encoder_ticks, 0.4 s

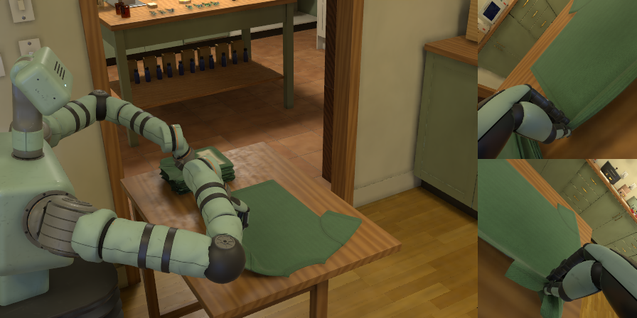R joints 72 55 -55 121 92 -118 124, 491 -140 95, -14 2 -99, 98 -16 -14, 0, tips 13 30 105, 18 42 105, 3 41 106. L joints 82 61 -75 111 82 -85 98, 528 158 51, -17 1 -99, -99 2 17, 0, tips 12 -29 105, 18 -41 105, 4 -40 105. Torso joints 188. Base. Camera -23 -1206 903, 40 79 -45, 88 -47 -5
2870,2675,1418,3426,3096,708,3454,0,13,30,105,18,42,105,3,41,106,2977,2740,1197,3313,2981,1083,3161,0,12,-29,105,18,-41,105,4,-40,105,188,0,0,2048

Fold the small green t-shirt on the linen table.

2885,2648,1479,3304,3130,746,3258,0,19,70,81,15,16,89,5,28,98,3009,2718,1204,3230,3082,1069,3088,0,18,-69,81,14,-17,91,4,-28,97,186,0,0,2048
